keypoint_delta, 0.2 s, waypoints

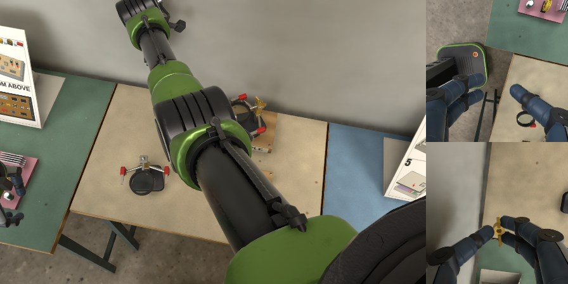R -137 765 621, 0 100 1, 5 1 -100, 7, tips 0 -12 145, 12 12 147, -12 11 147. L -380 720 212, 0 100 -2, 7 2 100, 32, tips 0 25 146, 12 -24 147, -12 -24 147. Base. Camera 995, 2 90 44, 100 -2 0

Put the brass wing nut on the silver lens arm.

R500500500500499494500499507t500503499i500498499m500498500 L500499500500501505500500496t500500500i500500500m500500500 B500500500
